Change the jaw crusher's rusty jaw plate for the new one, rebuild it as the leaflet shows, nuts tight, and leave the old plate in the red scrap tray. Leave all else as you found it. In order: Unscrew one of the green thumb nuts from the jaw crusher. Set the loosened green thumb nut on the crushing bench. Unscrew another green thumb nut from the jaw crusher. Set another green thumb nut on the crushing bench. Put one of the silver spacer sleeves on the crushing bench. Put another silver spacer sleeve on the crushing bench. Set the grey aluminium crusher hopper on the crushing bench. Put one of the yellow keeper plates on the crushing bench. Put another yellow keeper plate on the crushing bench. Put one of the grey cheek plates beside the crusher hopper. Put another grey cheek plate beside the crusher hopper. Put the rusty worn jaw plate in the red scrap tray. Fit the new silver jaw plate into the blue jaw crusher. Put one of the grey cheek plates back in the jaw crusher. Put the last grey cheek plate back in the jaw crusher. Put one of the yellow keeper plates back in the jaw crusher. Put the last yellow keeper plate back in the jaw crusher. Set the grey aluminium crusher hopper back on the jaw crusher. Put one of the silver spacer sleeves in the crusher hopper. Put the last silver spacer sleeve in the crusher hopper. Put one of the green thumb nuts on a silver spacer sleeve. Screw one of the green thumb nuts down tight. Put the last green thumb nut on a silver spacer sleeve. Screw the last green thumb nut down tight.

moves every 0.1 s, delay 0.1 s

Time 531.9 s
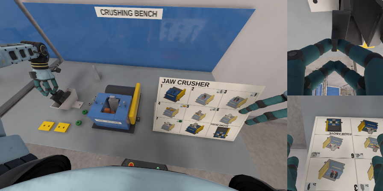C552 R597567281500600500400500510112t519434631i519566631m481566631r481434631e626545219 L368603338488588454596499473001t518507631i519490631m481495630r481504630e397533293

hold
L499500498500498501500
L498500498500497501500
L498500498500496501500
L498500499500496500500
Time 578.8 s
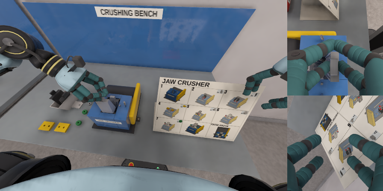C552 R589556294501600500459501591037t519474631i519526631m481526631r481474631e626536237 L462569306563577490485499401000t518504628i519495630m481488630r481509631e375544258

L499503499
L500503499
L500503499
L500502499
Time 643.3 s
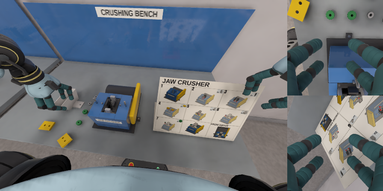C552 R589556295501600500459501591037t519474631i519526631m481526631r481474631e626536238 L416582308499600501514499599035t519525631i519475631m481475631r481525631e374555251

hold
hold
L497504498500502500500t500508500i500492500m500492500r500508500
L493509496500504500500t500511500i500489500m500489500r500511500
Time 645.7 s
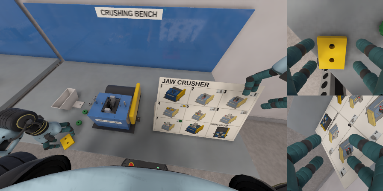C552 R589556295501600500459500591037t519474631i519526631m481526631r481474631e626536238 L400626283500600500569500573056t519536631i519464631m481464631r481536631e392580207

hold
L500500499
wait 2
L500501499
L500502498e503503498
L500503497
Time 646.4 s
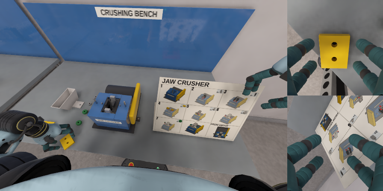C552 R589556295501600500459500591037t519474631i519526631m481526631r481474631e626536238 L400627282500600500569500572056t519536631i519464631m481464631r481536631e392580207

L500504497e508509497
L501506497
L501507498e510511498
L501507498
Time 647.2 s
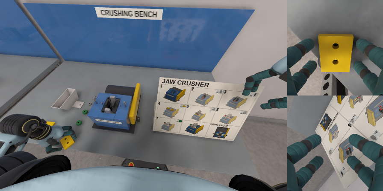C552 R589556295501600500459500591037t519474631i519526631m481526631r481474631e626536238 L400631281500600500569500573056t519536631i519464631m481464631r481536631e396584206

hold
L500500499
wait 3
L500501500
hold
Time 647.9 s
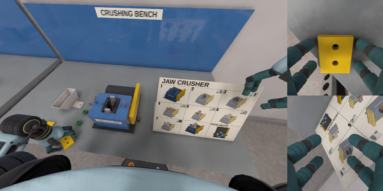C552 R589556295501600500459500591037t519474631i519526631m481526631r481474631e626536238 L400631281500600500569500573056t519536631i519464631m481464631r481536631e396584205

L500502500
hold
L500501499
L500501499
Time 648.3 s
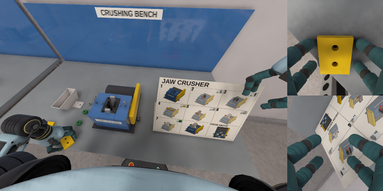C552 R589556295501600500459500591037t519474631i519526631m481526631r481474631e626536238 L400632281500600500569500573056t519536631i519464631m481464631r481536631e396584206

L500502499
hold
Lt499501501r500501501
hold
Li500499501
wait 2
Lt500489500i500511500m500510500r500490500
L500502499t500494499i500509499m500509499r500491499
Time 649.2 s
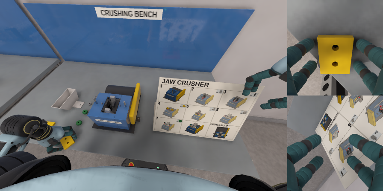C552 R589557295501600500459500591037t519474631i519526631m481526631r481474631e626536238 L400632281500600501569500573057t518536631i519464631m481464631r481536631e396584205

L500501499t500488498i500519497m500518497r500482497
Lt500485496i500524493m500524493r500475493
hold
L499501500i500521494m500521494
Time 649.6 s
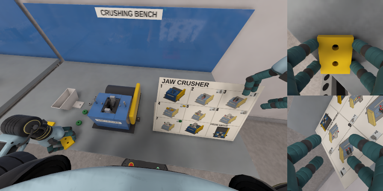C552 R589556295501600500459500591037t519474631i519526631m481526631r481474631e626536238 L400632281500600500569500573043t518530631i519471631m481471631r481530631e396584205

Lr500477494
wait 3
L499500500
L499498500
L499495500
L499492501
L499491503
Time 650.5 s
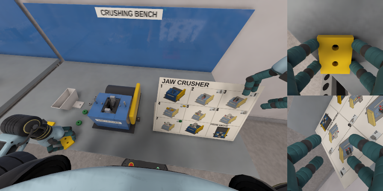C552 R589556295501600500459500591037t519474631i519526631m481526631r481474631e626536238 L400631281500600500569500573043t518530630i519471631m481471631r481530631e396584206

L499491506
L499491508
L499492508
L499493509
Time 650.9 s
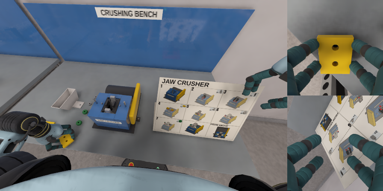C552 R589556295501600500459500591037t519474631i519526631m481526631r481474631e626536238 L400628283500600500569500573043t518530630i519471631m481471631r481530631e394584209

L500494509
L500494509
L500494508
L500496505
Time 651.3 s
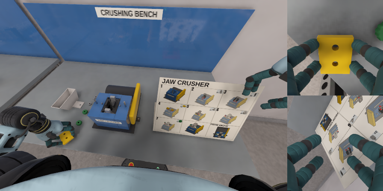C552 R589556295501600500459500591037t519474631i519526631m481526631r481474631e626536238 L400626287500600500569500573043t518530630i519471631m481471631r481530631e391584212

L501497503
L501498502
hold
hold
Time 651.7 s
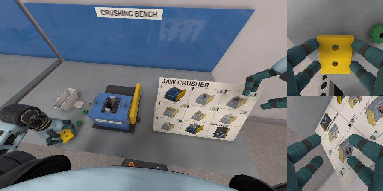C552 R589556295501600500459500591037t519474631i519526631m481526631r481474631e626536238 L400626288500600500569500573043t518530630i519471631m481471631r481530631e391584214

hold
L500496503500499500500
L500492507500497500500
L501486514500494500500
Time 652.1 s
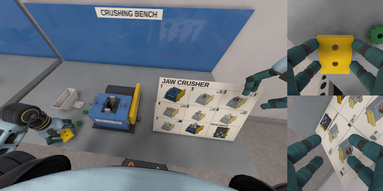C552 R589556295501600500459500591037t519474631i519526631m481526631r481474631e626536238 L400625289500600500568500573043t518530630i519471631m481471631r481530631e390584215

L501480520500492500500e483494526
L502475524500491500500e478487531
L502472525501490500500e475478532
L504469523501489500500e477474531
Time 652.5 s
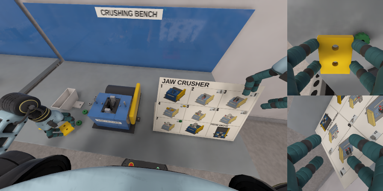C552 R589556295501600500459500591037t519474631i519526631m481526631r481474631e626536238 L401617297500600500560500580043t518529630i519471631m481471631r481530631e383581225

L507467520500489500500
L509464515500490500500e483474527
L510462512500490500500
L512462510501490500500
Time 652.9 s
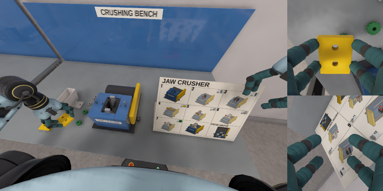C552 R589556295501600500459501591037t519474631i519526631m481526631r481474631e626536238 L403606303499600500550500587043t518529630i519471631m481471631r481530631e377572234

L513462509500490500500
L514462510500490500500
L515462511500490499500
L518465512500489499500
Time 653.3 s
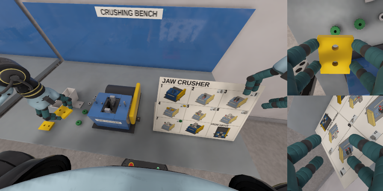C552 R589556295501600500459500591037t519474631i519526631m481526631r481474631e626536238 L408593306499600500540500592043t518529630i519471631m481471631r481530631e375565243

L521468511500489499500
L526474511500490500500
L531481512500491500500
L535487512500492500500
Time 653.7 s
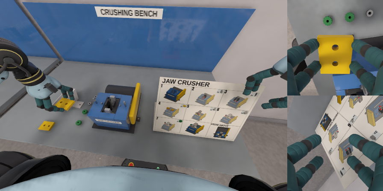C552 R589556294501600500459501591037t519474631i519526631m481526631r481474631e626536238 L416584310499600500528500596043t518529630i519471631m481471631r481530631e374554252

L538492511500493499500
L540494510501493499500
L541496510501494499500
L540497509501494499500
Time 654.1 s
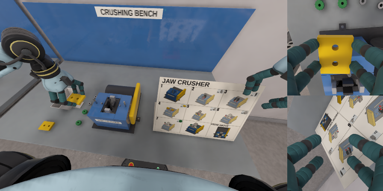C552 R589556294501600500459501591037t519474631i519526631m481526631r481474631e626536238 L429582314499600500520500598043t518529630i519471631m481471631r481530631e376540261

L539499508500494499500
L534503505500495499500
L530506502e513483520
L523507500
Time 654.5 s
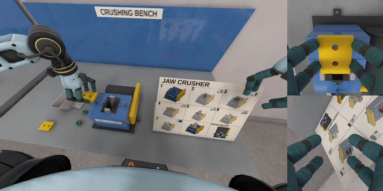C552 R589556294501600500459501591037t519474631i519526631m481526631r481474631e626536238 L441582316498600500514500599043t518529630i519471631m481471631r481530631e381529270

L516506499
L509504499
hold
hold
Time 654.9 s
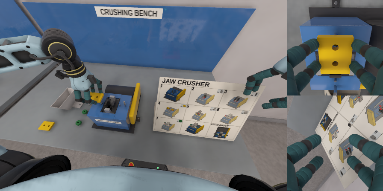C552 R589556294501600500459500591037t519474631i519526631m481526631r481474631e626536238 L445584316499600500514500599043t518529630i519471631m481471631r481530631e383528272

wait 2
L500501500
L500502500
L500504500
L500504500
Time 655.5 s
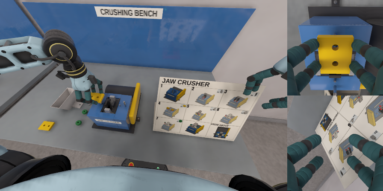C552 R589556294501600500459500591037t519474631i519526631m481526631r481474631e626536238 L445585317499600500514500599043t518529630i519471631m481471631r481530631e383528273

L500504499
L500504499
L500505499
L499505499
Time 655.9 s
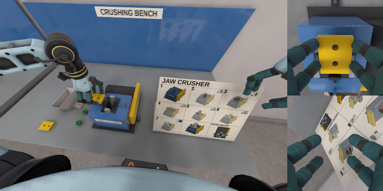C552 R589556294501600500459500591037t519474631i519526631m481526631r481474631e626536238 L445587317499600500514500599043t518529630i519471631m481471631r481529631e383528273

L499505499
L500504499
L500504499
L500504499
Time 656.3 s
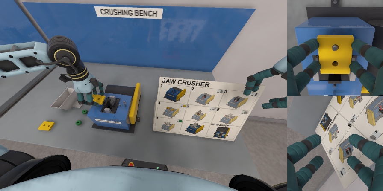C552 R589556294501600500459500591037t519474631i519526631m481526631r481474631e626536238 L445589317499600500514500599043t518529630i519471631m481471631r481529631e383529273

L500505499
L501505499
L501505499
L501505499
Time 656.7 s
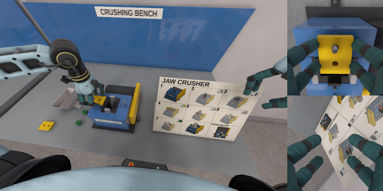C552 R589556294501600500459500591037t519474631i519526631m481526631r481474631e626536238 L445591317499600500514500599043t518529630i519471631m481471631r481529631e383529273

L500499499t500488497m500522493
hold
hold
hold
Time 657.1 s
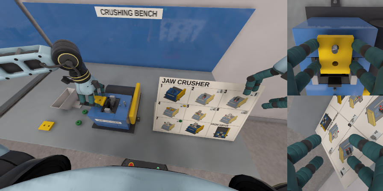C552 R589556294501600500459500591037t519474631i519526631m481526631r481474631e626536238 L445591317499600500514500599043t518529630i519471631m481471630r481529631e383529274

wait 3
L500498499
L499498498
hold
hold
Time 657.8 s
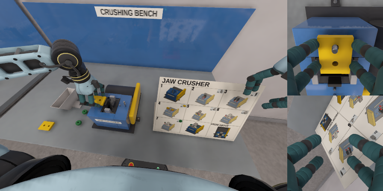C552 R589556294501600500459500591037t519474631i519526631m481526631r481474631e626536238 L445590317499600500514500599043t518529630i519471631m481471630r481530631e383529273

L500500499
L501501499
L501502499
L500503499
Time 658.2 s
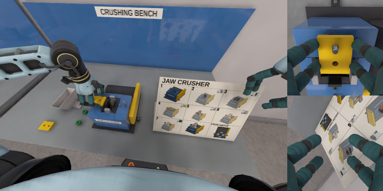C552 R589556294501600500459500591037t519474631i519526631m481526631r481474631e626536238 L445591317499600500514500599043t518529630i519471631m481471630r481530631e383529273

L499504499
L499504499
L500504499
L500504499
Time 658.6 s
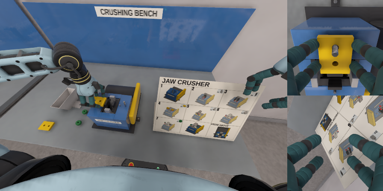C552 R589556294501600500459500591037t519474631i519526631m481526631r481474631e626536238 L445593317500600500514500599043t518529630i519471631m481471630r481530631e383529273

L500504499
L500504499
L500504499
L500503499
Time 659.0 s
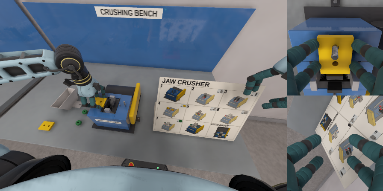C552 R589556294501600500459500591037t519474631i519526631m481526631r481474631e626536238 L445594317499600500514500599043t518529630i519471631m481471630r481530631e383530274

L499503499
L499503499
L499503499
L500503499
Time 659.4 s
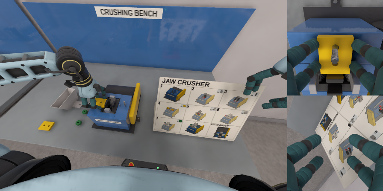C552 R589556294501600500459500591037t519474631i519526631m481526631r481474631e626536238 L445596317499600500514500599043t518529630i519471631m481471630r481530631e383530274

L500502499
L500503499
L500499499
hold
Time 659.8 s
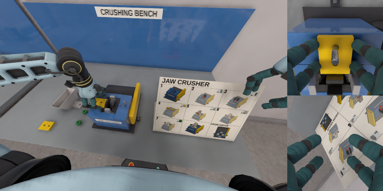C552 R589556294501600500459500591037t519474631i519526631m481526631r481474631e626536238 L445596317500600501514500599043t518530630i519471631m481471630r481530631e383530274

hold
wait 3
Lt500493499i500512498m500513497r500487497
Lt500499500i500501500m500501500r500499500
Lt500502500i500498500m500498500r500502500
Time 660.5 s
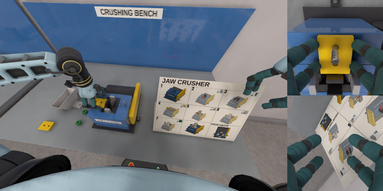C552 R589556294501600500459500591037t519474631i519526631m481526631r481474631e626536238 L445596317500600500514500599043t518530630i519471631m481471631r481530631e383530274

Lt500504500i500496500m500496500r500504500
Lt500506500i500494500m500495500r500505500
Lm500495500r500505500
hold
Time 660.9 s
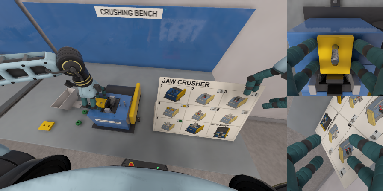C552 R589556294501600500459500591037t519474631i519526631m481526631r481474631e626536238 L445596317500600500514500599053t518535631i519466631m481467631r481534631e383530274

Lr500502500
hold
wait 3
L499492499
L499484498
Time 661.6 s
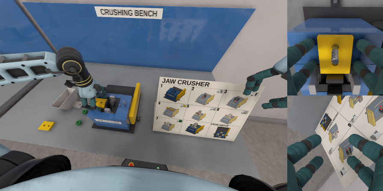C552 R589556294501600500459500591037t519474631i519526631m481526631r481474631e626536238 L445595317499600500514500599057t518537631i519464631m481464631r481536631e383530274

L498472499
L495466499
L483469497
L469477495
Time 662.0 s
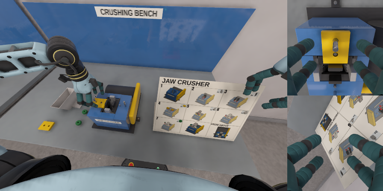C552 R589556294501600500459500591037t519474631i519526631m481526631r481474631e626536238 L443586317500600500514500599057t518537631i519464631m481464631r481536631e382529271

L457488493
L451497492
L450504492
L450507492
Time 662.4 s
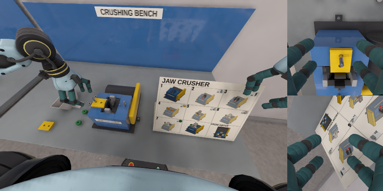C552 R589556294501600500459500591037t519474631i519526631m481526631r481474631e626536238 L429583315501600501514499599057t518537631i519464631m481464631r481536631e376541261

L450508492
L449508491
L449509491e499540473
L449512490
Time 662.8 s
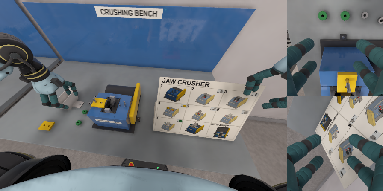C552 R589556294501600500459500591037t519474631i519526631m481526631r481474631e626536238 L412585313501600501515499599057t518537631i519464631m481464631r481536631e374557251

L449516489e503528472
L450519488e503520471
L451521487e503514470
L452522487
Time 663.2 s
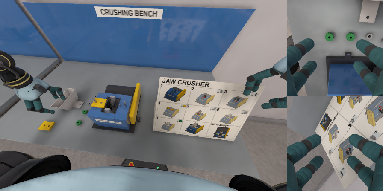C552 R589556295501600500459500591037t519474631i519526631m481526631r481474631e626536238 L395591309501600500514499599057t518537631i519464631m481464631r481536631e375565242

L454524487500499501500
L456527487
L458528486
L459528485
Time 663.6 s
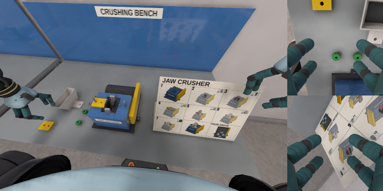C552 R589555295501600500459500591037t519474631i519526631m481526631r481474631e626536238 L381599306501600500514499599057t518537631i519464631m481464631r481536631e377570234

L459530486
L461532487
L466538490
L473542492
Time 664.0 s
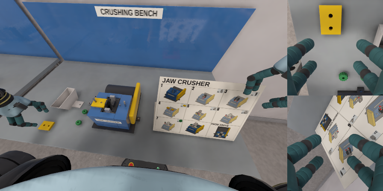C552 R589555295501600500459500591037t519474631i519526631m481526631r481474631e626536238 L368610302501600500514500599057t518537631i519464631m481464631r481536631e379573229

L482543494
L489539496
L494531497
L497522498
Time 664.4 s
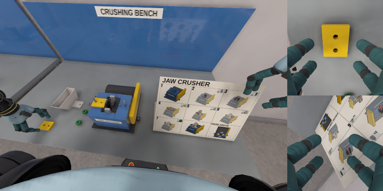C552 R589555295501600500459500591037t519474631i519526631m481526631r481474631e626536238 L363623301501600500514500599057t518537631i519464631m481464631r481536631e380575227

L499512499
L500505499
hold
hold
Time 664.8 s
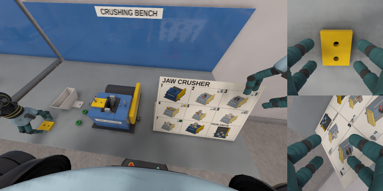C552 R589555295501600500459500591037t519474631i519526631m481526631r481474631e626536238 L362626301500600500514500599057t518537631i519464631m481464631r481536631e380575227

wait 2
L501501500
L501503500
L501504501
L501505500
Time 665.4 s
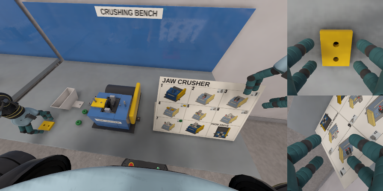C552 R589555295501600500459500591037t519474631i519526631m481526631r481474631e626535238 L363627301500600500514500599057t518537631i519464631m481464631r481536631e380575227

L500505500
L501506499
L501505499
L501504499
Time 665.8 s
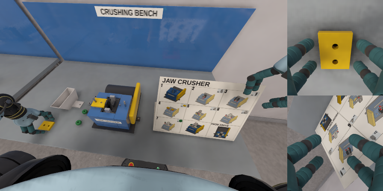C552 R589555295501600500459500591037t519474631i519526631m481526631r481474631e626536238 L363629301500600500514500599057t518537631i519464631m481464631r481536631e380576227

hold
hold
L500500499
hold
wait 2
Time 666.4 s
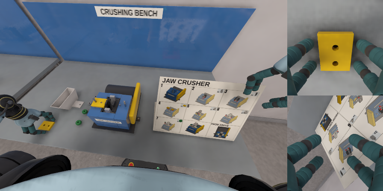C552 R589555295501600500459501591037t519474631i519526631m481526631r481474631e626536238 L363630301500600500514500599057t518537631i519464631m481464631r481536631e380576227

L500500499
L500501499
hold
L501501499
L501501499
L501502499
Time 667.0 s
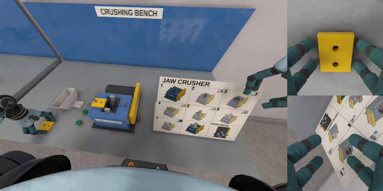C552 R589555295501600500459501591037t519474631i519526631m481526631r481474631e626535238 L363630301500600500514500599057t518537631i519464631m481464631r481536631e381576227

hold
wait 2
Lt500489500i500511500m500511500r500489500
Lt500496500i500506500m500506500r500494500
Lt500491499i500515498m500514498r500485498
